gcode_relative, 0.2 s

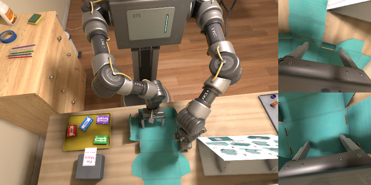R 495 -18 858, 35 -1 -94, -2 -100 1, 100. L 607 109 906, -7 0 -100, 100 -5 -7, 102. Base. Camera 793 -97 1775, -49 2 -87, 9 100 -3

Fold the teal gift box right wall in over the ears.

T1 G91 G1 X0.0 Y0.0 Z0.0 A0.0 B0.0 C0.0 S99.2
